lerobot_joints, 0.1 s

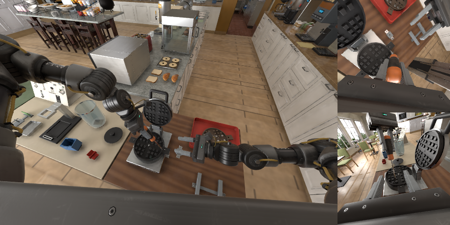R joints 52 49 -105 133 10 -15 -137, 344 -33 1098, 25 93 -28, 97 -25 0, 54. L joints 104 36 -115 131 -45 4 -66, 377 119 1131, -12 -42 -90, -92 -30 26, 29. Torso joints 921. Base. Camera 126 4 1611, 62 3 -78, 6 -100 0
{"right_j1.pos": 51.6, "right_j2.pos": 49.1, "right_j3.pos": -104.7, "right_j4.pos": 133.1, "right_j5.pos": 9.6, "right_j6.pos": -14.9, "right_j7.pos": -136.6, "right_grip.pos": 49, "left_j1.pos": 103.6, "left_j2.pos": 35.5, "left_j3.pos": -115.2, "left_j4.pos": 130.9, "left_j5.pos": -44.9, "left_j6.pos": 3.6, "left_j7.pos": -66.4, "left_grip.pos": 26, "t1.pos": 921.3, "forward.pos": 0.0, "left.pos": 0.0, "turn_left.pos": 0.0}

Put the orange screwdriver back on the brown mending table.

{"right_j1.pos": 51.6, "right_j2.pos": 49.1, "right_j3.pos": -104.7, "right_j4.pos": 133.1, "right_j5.pos": 9.6, "right_j6.pos": -14.9, "right_j7.pos": -136.6, "right_grip.pos": 49, "left_j1.pos": 98.0, "left_j2.pos": 41.4, "left_j3.pos": -113.8, "left_j4.pos": 129.9, "left_j5.pos": -38.6, "left_j6.pos": 5.4, "left_j7.pos": -60.1, "left_grip.pos": 0, "t1.pos": 921.3, "forward.pos": 0.0, "left.pos": 0.0, "turn_left.pos": 0.0}
